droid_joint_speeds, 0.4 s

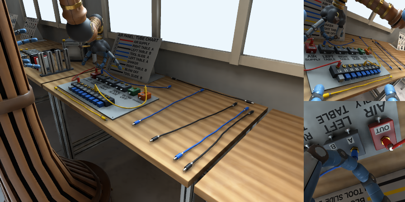R joints -34 17 -17 78 5 -94 25, 480 184 92, 0 0 -100, 91 43 0, 0, tips 0 -7 163, 137 0 164, 0 8 163, -137 0 164. L joints 13 -56 33 98 126 -90 34, 123 298 244, 84 -55 2, -19 -26 95, 195, tips 0 110 179, 110 0 179, 0 -109 179, -109 0 179. Torso joints 622. Camera -220 -1006 505, 63 64 -44, 72 -70 0

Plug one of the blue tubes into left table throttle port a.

[0.00, 0.00, 0.00, -0.02, 0.00, 0.02, 0.00, 1.00, 0.000, 0.000, 0.000, -0.025, 0.000, 0.016, 0.000, 0.000, 0.000, 0.019, 0.000, 0.011, 0.00, 0.00, 0.00, 0.00, 0.00, 0.00, 0.00, 0.00, 0.000, 0.000, 0.000, 0.000, 0.000, 0.000, 0.000, 0.000, 0.000, 0.000, 0.000, 0.000, 0.000]
